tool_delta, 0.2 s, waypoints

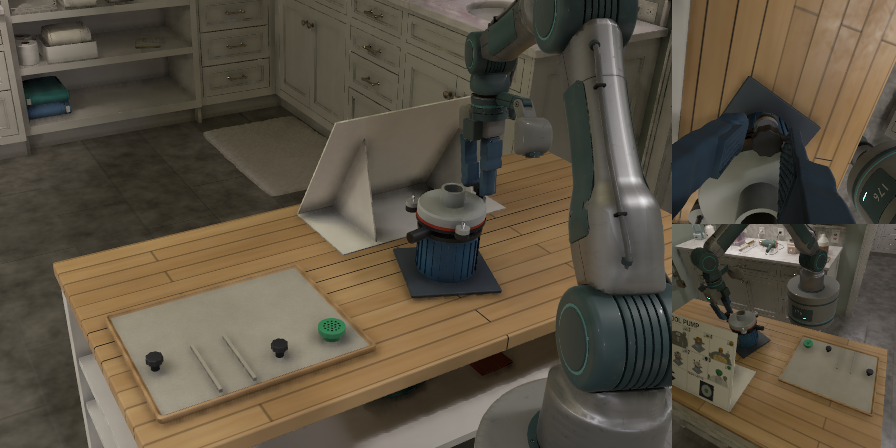R 291 639 1317, 6 99 -13, 48 -14 -87, 34. Camera 805, 1 48 88, 100 -2 0

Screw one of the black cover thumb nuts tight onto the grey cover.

R507498501500510439500
